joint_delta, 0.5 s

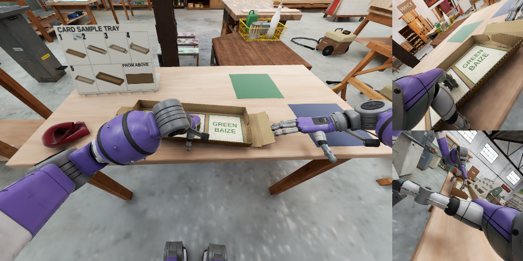R joints 98 68 -93 67 148 -69 -104, 479 -354 838, 4 26 -96, 17 95 26, 96, tips 122 2 32, 23 125 114, 2 132 117, -14 128 113. L joints 71 29 -58 122 27 -92 52, 462 28 859, -4 2 -100, -96 27 4, 84, tips 15 1 124, 21 -94 125, 2 -101 125, -13 -95 122. Torso joints 400. Base. Camera 170 3 1273, 62 3 -78, 4 -100 0

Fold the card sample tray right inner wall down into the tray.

R508498499509488502511500t500499500i500502498m501497502r500499500 L499497499486513503494499t500500500i500499500m505501502r500500500 B500500500
